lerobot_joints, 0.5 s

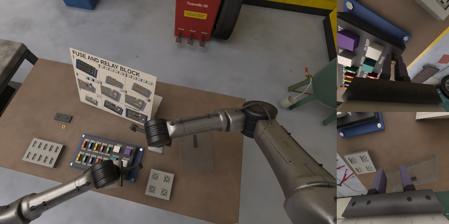R joints 51 19 -86 114 52 -96 26, 338 0 1004, 0 0 -100, 91 -41 0, 35. L joints 26 50 -78 127 35 -83 -20, 256 194 923, 0 0 -100, -99 11 0, 12. Torso joints 536. Base. Head -11 69. Camera 215 -11 1659, 36 -7 -93, -20 -98 0
{"right_j1.pos": 50.5, "right_j2.pos": 19.0, "right_j3.pos": -86.4, "right_j4.pos": 113.7, "right_j5.pos": 52.0, "right_j6.pos": -95.5, "right_j7.pos": 25.5, "right_grip.pos": 37, "left_j1.pos": 26.0, "left_j2.pos": 49.9, "left_j3.pos": -78.3, "left_j4.pos": 127.1, "left_j5.pos": 34.8, "left_j6.pos": -83.0, "left_j7.pos": -19.9, "left_grip.pos": 13, "t1.pos": 536.3, "forward.pos": 0.0, "left.pos": 0.0, "turn_left.pos": 0.0, "pan.pos": -11.3, "tilt.pos": 68.7}

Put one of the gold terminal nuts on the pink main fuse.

{"right_j1.pos": 50.5, "right_j2.pos": 19.0, "right_j3.pos": -86.3, "right_j4.pos": 113.7, "right_j5.pos": 52.1, "right_j6.pos": -95.6, "right_j7.pos": 25.5, "right_grip.pos": 37, "left_j1.pos": 39.2, "left_j2.pos": 50.5, "left_j3.pos": -94.1, "left_j4.pos": 126.9, "left_j5.pos": 37.2, "left_j6.pos": -77.2, "left_j7.pos": -79.7, "left_grip.pos": 0, "t1.pos": 536.1, "forward.pos": 0.0, "left.pos": 0.1, "turn_left.pos": 0.0, "pan.pos": -11.4, "tilt.pos": 68.7}
